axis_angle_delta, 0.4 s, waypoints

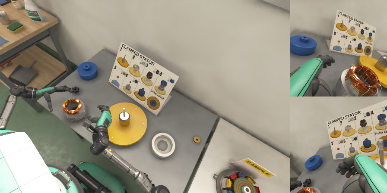R 396 120 183, 10 84 -54, 99 -12 0, 53, tips 15 11 125, 21 78 126, 4 81 126, -13 80 122, -27 84 109. L 365 359 91, 3 -86 -51, -100 0 -6, 96, tips 15 29 113, 21 -122 114, 4 -123 115, -13 -124 111, -29 -119 90. Base. Camera 202 -225 932, 48 21 -85, 54 -84 10

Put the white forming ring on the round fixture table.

right position: 2.3 -7.2 7.4; rotation: -0.28 0.40 -0.87 5.8; gripper: 3.1; thumb: 0.0 1.4 -0.1; index: 0.0 -1.1 -0.1; middle: 0.0 -1.2 0.0; ring: 0.0 -1.0 0.0; little: 0.0 -1.1 0.0
left position: 0.0 0.0 0.0; thumb: 0.0 0.0 0.0; index: 0.0 0.0 -0.1; middle: 0.0 0.0 0.0; ring: 0.0 0.0 -0.1; little: 0.0 0.1 0.0
base: 0.0 0.0 -0.1
